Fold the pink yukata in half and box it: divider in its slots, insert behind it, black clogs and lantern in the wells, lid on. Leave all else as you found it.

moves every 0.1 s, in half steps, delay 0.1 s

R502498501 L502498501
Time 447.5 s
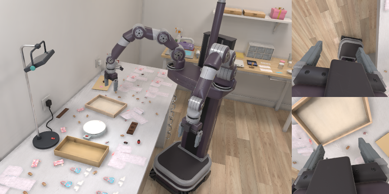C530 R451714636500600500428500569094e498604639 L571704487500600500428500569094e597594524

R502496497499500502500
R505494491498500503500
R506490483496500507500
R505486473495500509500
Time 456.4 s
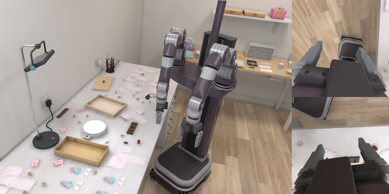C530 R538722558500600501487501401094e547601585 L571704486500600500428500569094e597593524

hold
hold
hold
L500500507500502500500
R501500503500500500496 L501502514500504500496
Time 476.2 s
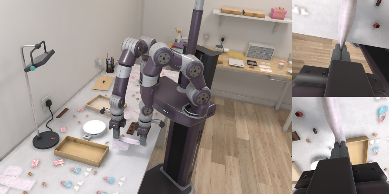C530 R476714498500600500473500404005e491595527 L512714488500600500528500596006e524588491

hold
hold
hold
hold
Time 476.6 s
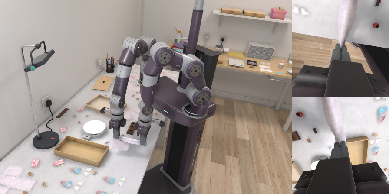C530 R476714498500600500473500404005e492595527 L512714488501600500528499596006e524588491

R496498502 L496498500e487500499
R488498500 L488498500
R479500496 L480500497
R472500497 L472500497
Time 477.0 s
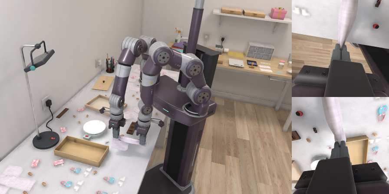C530 R475713497500600500473500404005e490594526 L511713488501600500528499596006e522587490

R463498496 L463498496497498501500
R455498496 L454498495
R447500495 L448498494
R441498492 L443498493
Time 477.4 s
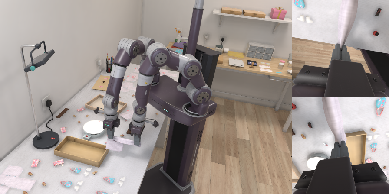C530 R467714496500600500473500404005e486596527 L503714487501600499527500596006e520589491

R440498494499500502500 L441498492
R437498492 L438498490
R435498491 L436498489499500502500
R436498489497500501500 L436500489
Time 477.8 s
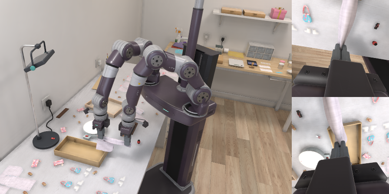C530 R453714495500600500473500404005e479600527 L490713485501600499527500596006e516592491

R436498489496500502500 L439500488497500501500
R438498490 L439498488
R441498490 L443498489498500503500
R446498488 L448498489
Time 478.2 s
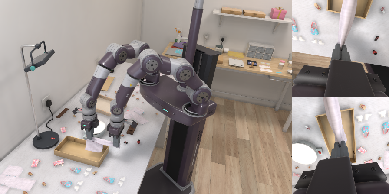C530 R439714492500600498473498404005e472605528 L476714482501600498527502596006e512597490

R453498488498500503500 L455498489
R460496489496500502500 L461498488497500501500
R467498489496500502500 L465498488495500501500
R468498487493500503500 L468500487493500503500
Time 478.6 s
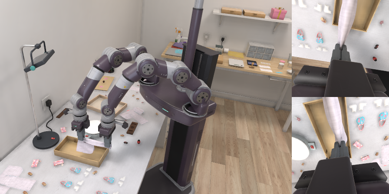C530 R429714490499600497473497404005e467610528 L465714480500600497527503596006e508602490

R469500486491500504500 L470500484491500504500
R470500484489500503500 L469498481491500504500
R469500481488500504500 L471500482488500504500
R469500481485500505500 L471500482485500505500
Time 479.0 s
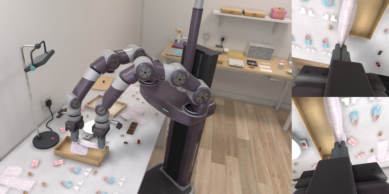C530 R422714486498600491473491404005e464614528 L458714476498600492527509596006e506606490

R471500482484500507500 L471500482482500506500
R473500483482500506500 L473502483482500506500
R475500483484500504500 L475502483482500506500
R479500485485500505500 L480504483482500506500
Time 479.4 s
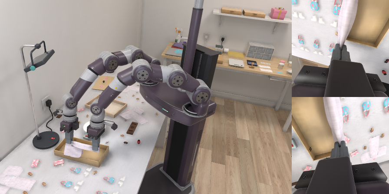C530 R415715482495598480474480406005e461616530 L451714472495598480526520594006e504610492

R482502487485500505500 L483504485482500506500
R486502489486500503500 L487504490485500505500
R491502492491502504500 L491502492486500503500
R496502495493502503500 L494502494488500504500
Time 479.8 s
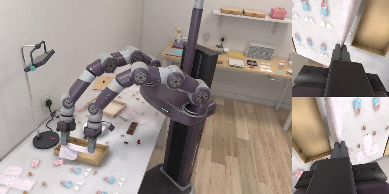C530 R410715479492595470475469408005e459619531 L447715469492595469525532591006e502614494

R499506497495500501500 L499508497491500504500
R503510499 L501512498491500504500
R502516501496500502500 L503516499492500502500
R503520499 L503518499493500503500
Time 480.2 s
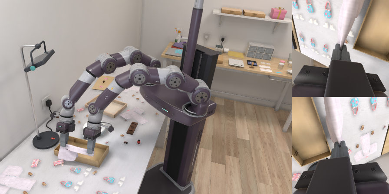C530 R409717478491594467475466410005e459621532 L445717468490592462524540589006e501616496

R503522499497500501500 L504522500493500503500
R504524500 L504524500493500503500
R503522502497500501500 L504522500495500501500
R502520501 L502520501495500501500
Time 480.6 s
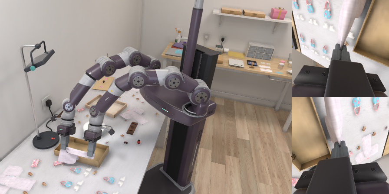C530 R409722478491593465475464410005e458624531 L446722468489590458524544587006e500620497

R502512501 L502514501
R502508501 L504510500
L503502499499502502500
hold
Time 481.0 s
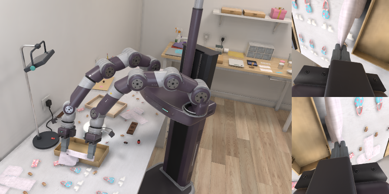C530 R409726479491593464475463411005e458627532 L446726468488589455523546585006e500624498

hold
hold
R503498499
hold
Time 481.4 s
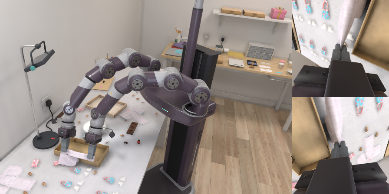C530 R409726479490593464475463411005e458628532 L446726468487588455524547585006e500624498

R504498498 L504498498
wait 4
R503498502 L503498502
R504498505 L504500505497500501500
R504500509 L506502509
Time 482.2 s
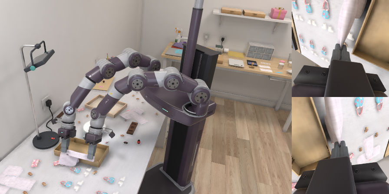C530 R410726478490593464475463411005e458628531 L446726468488588455524547585006e500624498

R506502513 L506504513495500501500
R508506517 L508506517493500503500
R507508519503500499500 L507506519492500502500
R509508520 L509508520492500502500
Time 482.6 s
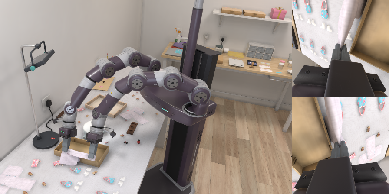C530 R410727481490593464475463411005e458627533 L447727471487586452523550583006e500625501

R510510522 L508510521492500502500
R508510521502500501500 L508508521492500502500
R508510521 L510510522492500502500
R508508521503500499500 L511512521492500502500
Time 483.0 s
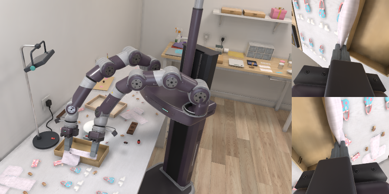C530 R412730485491593465475464410005e458627534 L448729475486583446522555580006e500628505

R508510521 L508512521493500503500
R507510519503500499500 L506510518493500503500
R507508516 L508510514493500503500
R506508513 L507510511495500501500
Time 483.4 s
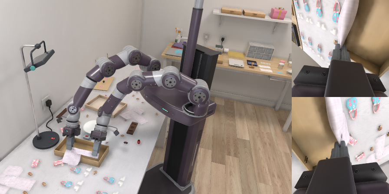C530 R413732490491594467475466410005e457627536 L449732480484580442521560577006e500631510

R506508513500502500500 L507512511495500501500
R504508512 L505512510
R505508510501502498500 L505512508497500501500
R506508509 L505512508496500502500
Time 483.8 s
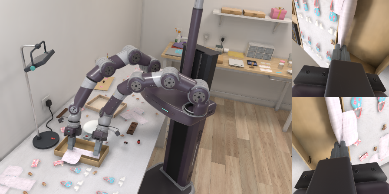C530 R413735492491594467474466410005e457628537 L450735482484577439521563575006e501635513

R505508508502502501500 L505510508496500502500
R504508509502504501500 L505512508497500501500
R505506510501504498500 L505512508497500501500
R505506510 L505512508497500501500
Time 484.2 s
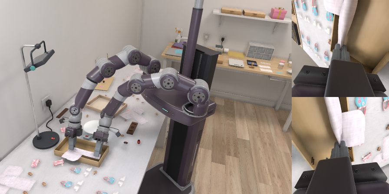C530 R414737494491594468472467410005e457629537 L450738484483576437520565573006e501638515

R505506508500502500500 L506512506497500501500
R503506507500502500500 L505508508
R505506508501502498500 L505506508
R505506510 L506506506
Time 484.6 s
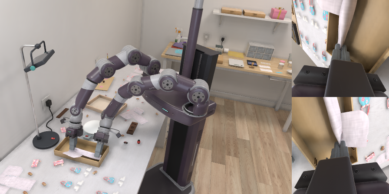C530 R414739496491594468470467410005e457630538 L451741486483575436520567572006e501642516

R505506510500502500500 L506506506
R504504509500504500500 L505506508
R504504509503504499500 L505506508
R504504509 L505504508
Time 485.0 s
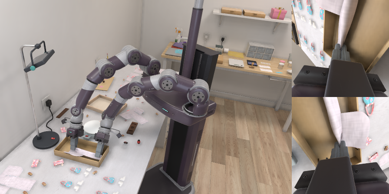C530 R415740498492595469468468411005e456631539 L451742487483575436520567572006e501643517

R505504510501502498500 L505502508
R505504510 L505502508
R505504510500502500500 L505502508
R505504510502502501500 L505500508
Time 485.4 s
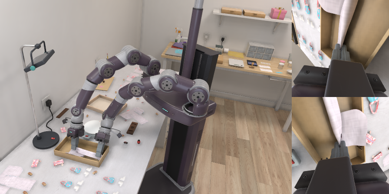C530 R416742500492595470467469411005e456631539 L452744489483575436520567572006e502644518

R505502510503502499500 L505498508
R507502511 L505498508
R506504513 L506498509
R506502513500502500500 L506498509
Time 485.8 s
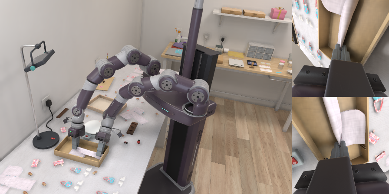C530 R416743503492595471466470411005e456631540 L452744491483575436520567572006e502645520

R505500510503502499500 L505498508
R505500508 L504498505
L504498505
R502500501 L503498502
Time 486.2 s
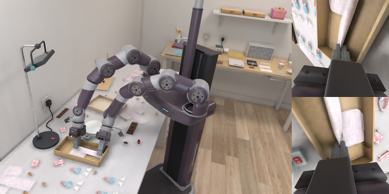C530 R417744505493596472465472411005e456631541 L453744492483575436520567572006e502644521

R502498501
hold
hold
R503498499500500500514 L503498499500500500506
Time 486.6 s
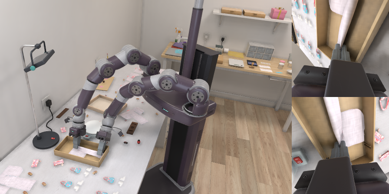C530 R417744505493596472465472411005e456631541 L453744493483575436520567572006e502644521

R502498501500500500507
L503500499
hold
hold
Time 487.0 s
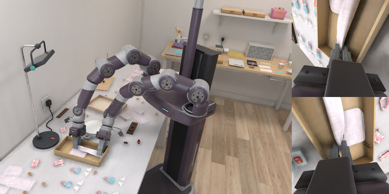C530 R417744505493596472465472411012e456631541 L453743493483574436520567572011e502644521

hold
R503498499500500500503 L502498497500500500503
hold
R503496499
hold
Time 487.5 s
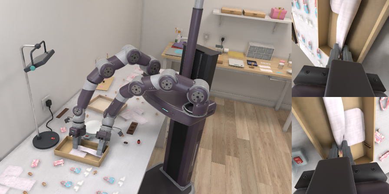C530 R417744505493596472465472411015e456631541 L453743492483574436520567572014e502644521

L502498497
R503496502
R502496504499500502504 L503496499
R502494504 L504494505
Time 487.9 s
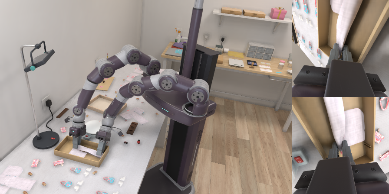C530 R417744505493596472465472411016e456631541 L453743492483575436520567572014e502644520

R504494505500500500497 L503492507
R503494507 L504492505
R503494507 L504492505
R506492506 L504492505
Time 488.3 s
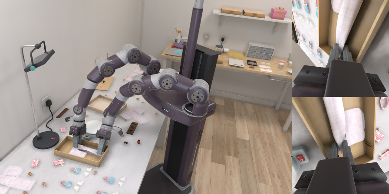C530 R417743507493596472465471411016e456630542 L453742493483574436520567572014e502643521

R506492506 L504492505
R506492506 L503492507
R504490505 L503490507
R504488505 L505488508
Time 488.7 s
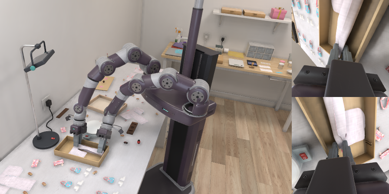C530 R418742508493596472465471411016e456629543 L453741494483574436520567572014e502642522

R503488507503500499500 L505488508
R503488507 L504488509
R504486505503500499500 L504488509
R504484505503500499500 L505486508
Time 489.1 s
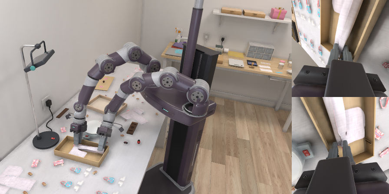C530 R418739509493596473464472411016e456626543 L454738496483574436520567572014e503639523

R504484505505500499500 L505486508
R504482505 L504484509
R505480503504502498500 L506482509503500499500
R504476505505502499500 L506478509505500499500
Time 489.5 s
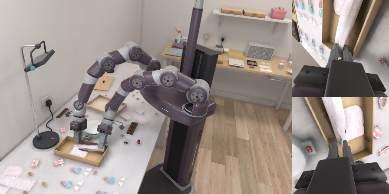C530 R418736510494597476464475410016e456623543 L454736498483575436520567572014e503637524

R502472504505502499500 L505476510508500498500
R503470502505502499500 L505474510508500498500
R503472502507502497500 L504476509508500498500
R503474502507502497500 L505478508508500498500
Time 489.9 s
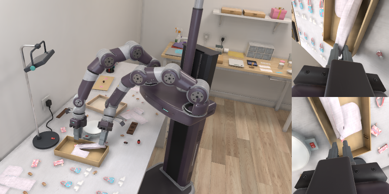C530 R419731511494598480462479410016e457618542 L455731501483578440521562575014e504630524

R503478502505502499500 L506480506508498498500
R503482502 L504484505507498497500
R502486501503502499500 L503490502504500498500
L503494499
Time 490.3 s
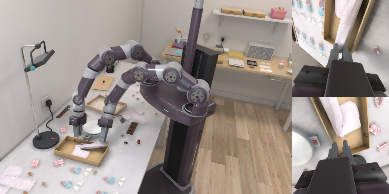C530 R419727511495598483461483410016e458614542 L455727502485582444522558579014e504625523

hold
hold
hold
R502496501 L503496499502498501500
R501496503500502500504 L504494498503498502500
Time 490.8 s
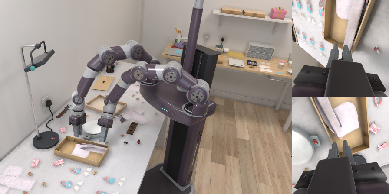C530 R419726511496599484460483410016e458614542 L455727502485582445522557579014e504624523

R499496506500504500500 L504492493506496501500
R496494510500506500500 L505492491509496501505
R494494513501508498500 L505488489512494503500
R494492517501510498500 L506484487514492504496
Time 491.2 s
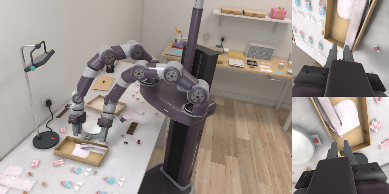C530 R418726513495599484458483411020e457613543 L456726501486584448520554582019e504622521

R493492519503512499500 L507484485517490503500
R492492521503512499504 L508482484518488504500
R491492523503514499500 L507480481521488504500
R488492523501516498500 L507480481521488504500
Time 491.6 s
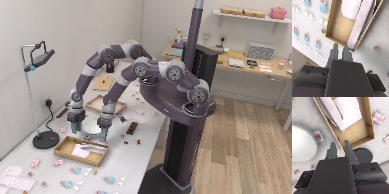C530 R415724517495599486449485415024e456612545 L456722497487590459511543590015e505615515

R487492525502516497500 L507478481523488505500
R488492528504516498500 L510476480523488505503
R488490528503516499500 L510476480526486504500
R488490528503516499503 L510476480526486504500
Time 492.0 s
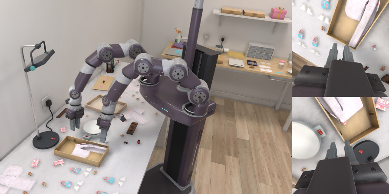C530 R412723523495599488439488422024e455611547 L458718493487596474501527596018e507608507

R488492528504516498500 L510476480525486506500
R486494527504516498503 L510476480523486505500
R487494525503516499500 L510476480523486505500
R490494524503516499500 L513478482524488503505
